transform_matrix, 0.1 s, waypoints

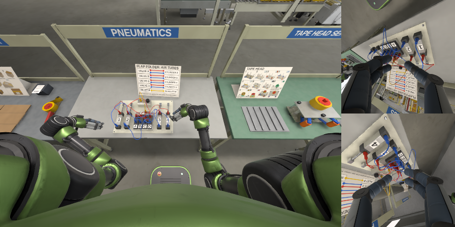R 481 -17 249, 8 70 -71, -89 37 26, 26, tips 0 -22 146, 12 21 147, -12 21 147. L 414 471 254, 28 -52 -81, 58 76 -29, 27, tips 0 22 146, 12 -22 147, -12 -21 147. Base. Head 0 60. Camera 99 1 937, 50 0 -87, 0 -100 0
right matrix: -0.441 -0.894 0.079 0.481 -0.618 0.367 0.696 -0.017 -0.651 0.258 -0.714 0.249; gripper: 0.026; thumb: 0.000 -0.022 0.146; index: 0.012 0.021 0.147; middle: -0.012 0.021 0.147
left matrix: -0.767 0.576 0.284 0.414 0.383 0.765 -0.518 0.471 -0.516 -0.289 -0.807 0.254; gripper: 0.027; thumb: 0.000 0.022 0.146; index: 0.012 -0.022 0.147; middle: -0.012 -0.021 0.147
base: 0.000 0.000 0.000
head: 0.002 1.046

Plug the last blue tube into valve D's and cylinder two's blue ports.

right matrix: -0.447 -0.892 0.070 0.472 -0.625 0.367 0.689 -0.040 -0.640 0.264 -0.722 0.271; gripper: 0.027; index: 0.012 0.022 0.146
left matrix: -0.773 0.574 0.269 0.404 0.384 0.762 -0.522 0.476 -0.505 -0.300 -0.809 0.274; index: 0.012 -0.021 0.147
base: -0.001 0.000 0.000
head: 0.005 1.046
